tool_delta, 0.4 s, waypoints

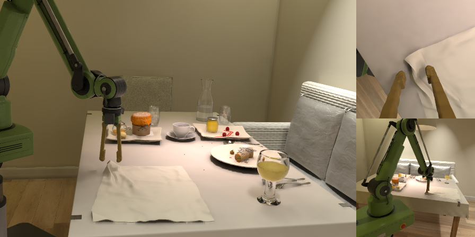R -219 446 1275, -1 100 0, 100 1 -5, 44. Camera 499, 1 22 98, 100 -6 0

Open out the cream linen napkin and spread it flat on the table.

R501497528499500499508
